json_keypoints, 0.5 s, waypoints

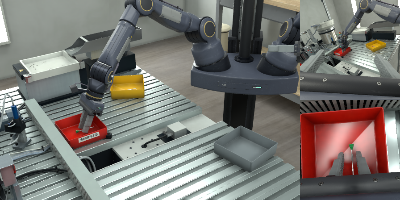R 567 -580 20, 32 -30 -90, -69 -72 -1, 26. L 449 75 327, -4 -100 -7, -94 6 -34, 110. Camera 1655 -39 775, -85 -22 -48, -23 97 -4
{"right": {"points": [528.0, -543.4, 128.0, 582.7, -563.4, 20.6, 550.9, -596.5, 20.4]}, "left": {"points": [454.1, 194.7, 335.6, 388.0, 79.2, 305.0, 510.0, 71.0, 349.3]}}

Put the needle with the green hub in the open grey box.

{"right": {"points": [528.6, -542.9, 127.3, 574.5, -572.3, 19.9, 560.6, -586.7, 19.8]}, "left": {"points": [454.3, 194.7, 335.4, 388.3, 79.3, 304.9, 510.2, 71.0, 349.2]}}
